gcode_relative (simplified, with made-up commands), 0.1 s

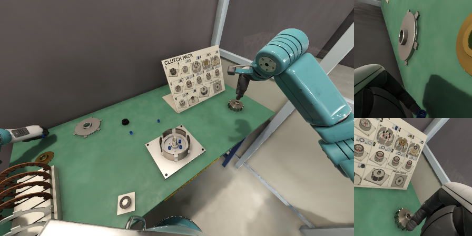R 557 -190 248, 4 -1 -100, 98 -17 4, 9, tips 15 30 125, 15 63 126, 6 44 74. L 425 702 28, 38 43 -82, -75 66 0, 1, tips 15 -35 124, 16 -59 125, 7 -44 69. Base. Camera 136 8 545, 67 7 -74, 10 -100 0

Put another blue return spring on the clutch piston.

T1 G91 G1 X0.0 Y0.0 Z0.0 A0.0 B0.0 C0.0 S8.7
T2 G91 G1 X3.6 Y-10.0 Z3.8 A-1.6 B0.9 C0.5 S0.0
